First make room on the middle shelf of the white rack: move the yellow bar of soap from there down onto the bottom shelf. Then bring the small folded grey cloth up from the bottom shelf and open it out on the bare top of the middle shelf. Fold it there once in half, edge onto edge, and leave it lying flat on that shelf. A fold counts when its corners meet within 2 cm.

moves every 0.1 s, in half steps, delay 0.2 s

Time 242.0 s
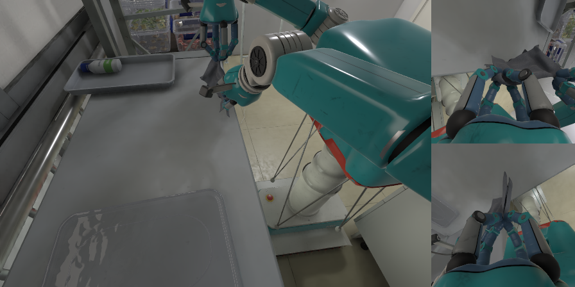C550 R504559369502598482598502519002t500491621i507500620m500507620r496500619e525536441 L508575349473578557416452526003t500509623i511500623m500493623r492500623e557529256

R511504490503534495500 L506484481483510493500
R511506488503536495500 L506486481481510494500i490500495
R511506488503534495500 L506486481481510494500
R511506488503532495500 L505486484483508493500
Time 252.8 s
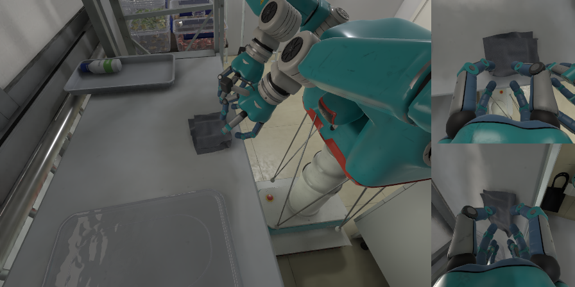C550 R509582361449584483570529435036t500475623i525500623m500525623r476500623e527531442 L509583335446583514437449558040t500527623i527500623m500473623r473500623e560518262

hold
hold
hold
hold
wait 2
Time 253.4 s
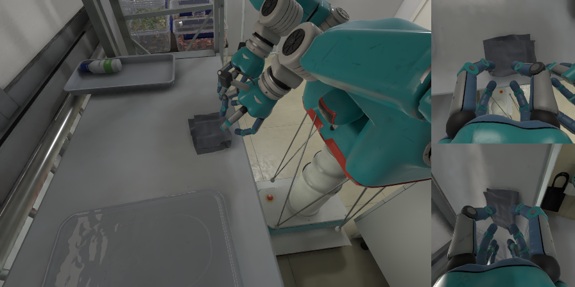C550 R508581361449584483570529435036t500475623i525500623m500525623r476500623e527531442 L508582335446583514437449558040t500527623i527500623m500473623r473500623e561518262

hold
R482502496496498493500t500504500i496500500m500495500r505500500 L483498499504500494500t500494500i495500500m500505500r505500500
R461504490493496485500 L465500497508502485500
R440504486489496480500t500504501i496500500r504500500 L447502495511506477500t500494500i495500500m500505500r505500500
R434504485488494477500t500502500i496500499m500496499r504500499 L441502495514508474500t500498499i498500499m500503499r503500499
R429506484487494473500t500507497i489500495m500489495r512500495 L441502495514506474500t500493497i490500496m500510496r510500496
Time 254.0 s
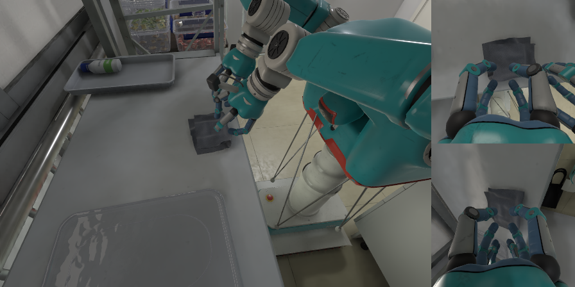C550 R501582358458588478574519436028t500479623i521500623m500521623r480500623e525536443 L502582335455587519433453557030t500521623i523500623m500477623r478500623e558523261

R428508482487494473500t500501500i499500500m500499500r499500500 L444504496513506477500t500497499i496500499m500504499r504500499
R435508484488494477500t500499501r497500501 L453514497511504482500t500493498i491500497m500509497r509500497
R447510486490496482500m500505503e490526478 L463526498508504487500t500491496i487500494m500513494r513500494
R463520491494498489500m500503501 L477528499504502492500t500504502i504500502m500496502r496500502
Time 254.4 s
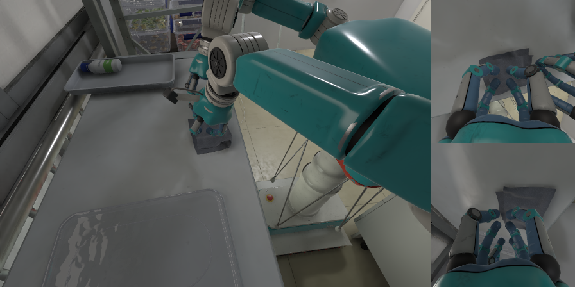C550 R486585354477592468579498438022t500482623i517500622m500517622r483500622e522545440 L490585334473592530427460556018t500516622i516500621m500484621r484500621e550532263

R475532496496498495500 L488528502i508500504
R487534498 L496516501t500508503
R494528500
R497514499500500500500
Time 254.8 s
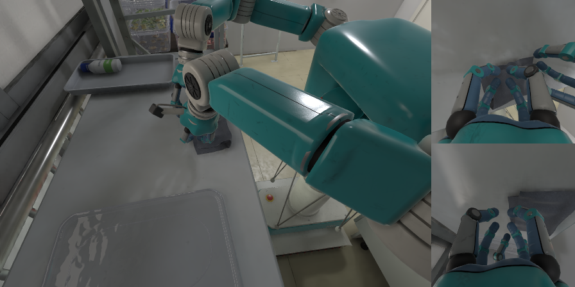C550 R479591353483592464579491440025t500481623i519500623m500520623r481500623e520550437 L486591334477592531426462556023t500519623i518500623m500482623r482500622e547537264

hold
hold
hold
hold
